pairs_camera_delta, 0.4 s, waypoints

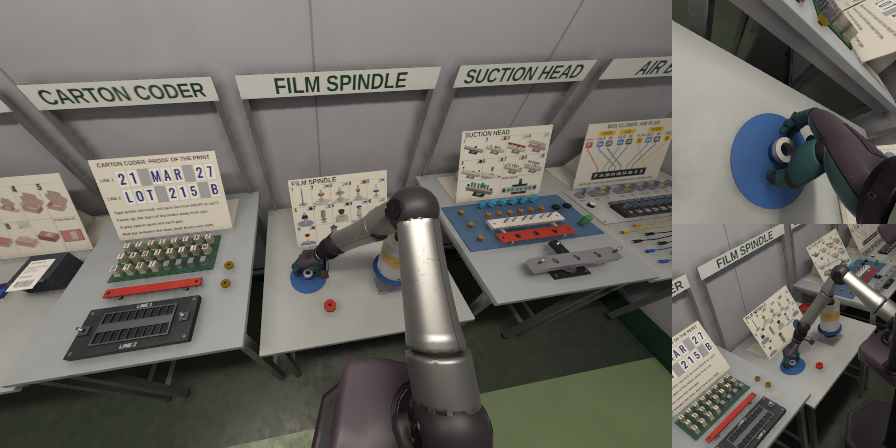R -113 202 902, 0 67 74, -99 -10 8, 60, tips 15 10 124, 24 84 125, 6 85 125, -10 40 66, -21 40 60. Base. Head 13 48. Camera 825, 0 -67 -74

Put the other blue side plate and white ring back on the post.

position x=+1 y=+0 z=+1 rotation rx=+0.1 ry=+0.0 rz=+0.0 grip=-23 thumb thumb_x=+0 thumb_y=+12 thumb_z=+0 index index_x=+0 index_y=-13 index_z=+0 middle middle_x=+0 middle_y=-12 middle_z=+0 ring ring_x=+0 ring_y=+0 ring_z=+0 little little_x=+0 little_y=+0 little_z=+0 | base forward=+0 left=+0 turn_left=+0.0 | head pan=-0.1 tilt=+0.0
